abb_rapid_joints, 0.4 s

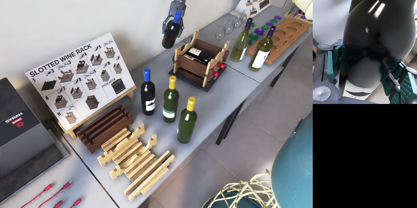R joints 100 38 59 58 -29 -82 -124, 900 -295 1099, -24 60 -76, 80 57 20, 73. Torso joints 796. Base. Camera 276 491 1708, 43 -46 -77, -73 -68 0
MoveAbsJ [100.1,37.9,58.6,57.8,-28.5,-82.0,-124.0], vmax, fine, tool0;
g_MoveTo 73.4;
Set_torso [795.5];
Set_base [0.0,0.0,0.0];

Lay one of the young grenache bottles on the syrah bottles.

MoveAbsJ [105.9,41.2,56.1,65.6,-41.0,-80.2,-130.6], vmax, fine, tool0;
g_MoveTo 63.6;
